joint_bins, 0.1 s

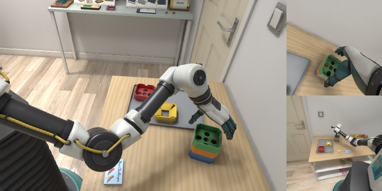R joints 34 44 80 8 -92 59, 489 -619 123, 2 1 -100, 29 -96 0, 96, tips 15 -16 121, 21 109 122, 4 109 124, -13 110 120, -28 108 100. Torso joints 287. Base. Camera -10 -652 632, 64 40 -66, 56 -83 4

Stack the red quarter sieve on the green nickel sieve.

131 118 134 118 121 126 254 128 128 128 128 128 128 128 128 128 128 128 128 128 128 128 128 128 128 128
